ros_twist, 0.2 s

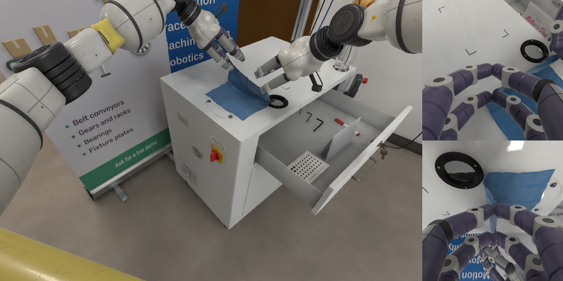R 926 38 965, 40 54 -74, -80 59 0, 0, tips 30 -8 235, 29 15 236, -29 8 236, -29 -11 235. L 1042 186 968, 26 -64 -72, -93 -37 0, 0, tips 29 8 235, 29 -11 236, -29 -13 236, -29 11 236. Camera 149 24 1399, 67 20 -71, 29 -96 0

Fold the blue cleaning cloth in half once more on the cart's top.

right_twist: {linear: {x: -0.079, y: 0.056, z: -0.042}, angular: {x: 0.00, y: 0.00, z: 0.00}}
right_gripper: {position: 0.000}
right_thumb: {thumb_x: 0.000, thumb_y: 0.000, thumb_z: 0.000}
right_index: {index_x: 0.000, index_y: 0.000, index_z: 0.000}
right_middle: {middle_x: 0.000, middle_y: 0.000, middle_z: 0.000}
right_ring: {ring_x: 0.000, ring_y: 0.000, ring_z: 0.000}
left_twist: {linear: {x: -0.078, y: 0.056, z: -0.046}, angular: {x: 0.05, y: 0.01, z: -0.03}}
left_gripper: {position: 0.000}
left_thumb: {thumb_x: 0.000, thumb_y: 0.000, thumb_z: 0.000}
left_index: {index_x: 0.000, index_y: 0.000, index_z: 0.000}
left_middle: {middle_x: 0.000, middle_y: 0.000, middle_z: 0.000}
left_ring: {ring_x: 0.000, ring_y: 0.000, ring_z: 0.000}
